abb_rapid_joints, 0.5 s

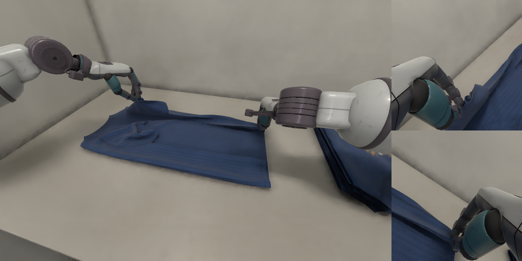R joints 133 61 -103 128 35 -78 91, 736 -252 873, 26 -7 -96, 93 -25 27, 0, tips 20 53 151, 29 68 154, 6 65 153. L joints 124 65 -83 105 92 -42 1, 807 239 957, 20 -21 -96, -74 60 -28, 0, tips 21 -55 150, 30 -72 155, 6 -63 151. Torso joints 288. Base. Head 0 40. Camera 261 0 1247, 77 0 -64, 0 -100 0
T_ROB_R: MoveAbsJ [132.7,61.3,-103.4,127.8,34.9,-78.3,91.0], vmax, fine, tool0;
T_ROB_R: g_MoveTo 0.0;
T_ROB_R: Set_thumb [20.5,52.6,151.3];
T_ROB_R: Set_index [28.7,67.8,154.3];
T_ROB_R: Set_middle [5.7,65.0,152.5];
T_ROB_L: MoveAbsJ [124.1,64.9,-82.8,105.3,91.7,-42.0,1.5], vmax, fine, tool0;
T_ROB_L: g_MoveTo 0.0;
T_ROB_L: Set_thumb [21.3,-54.5,150.3];
T_ROB_L: Set_index [29.6,-71.9,154.5];
T_ROB_L: Set_middle [6.0,-62.6,150.9];
Set_torso [288.1];
Set_base [0.0,0.0,0.0];
Set_head [0.1,40.0];

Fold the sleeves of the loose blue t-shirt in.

T_ROB_R: MoveAbsJ [131.2,61.9,-103.8,130.7,30.2,-79.9,93.5], vmax, fine, tool0;
T_ROB_R: Set_thumb [23.6,70.1,144.1];
T_ROB_R: Set_index [28.7,52.2,147.7];
T_ROB_R: Set_middle [6.1,60.7,150.5];
T_ROB_L: MoveAbsJ [117.7,68.9,-79.6,106.0,109.2,-41.0,-24.9], vmax, fine, tool0;
T_ROB_L: Set_thumb [24.4,-69.2,144.1];
T_ROB_L: Set_index [29.7,-55.9,148.3];
T_ROB_L: Set_middle [6.1,-62.6,151.2];
Set_torso [286.7];
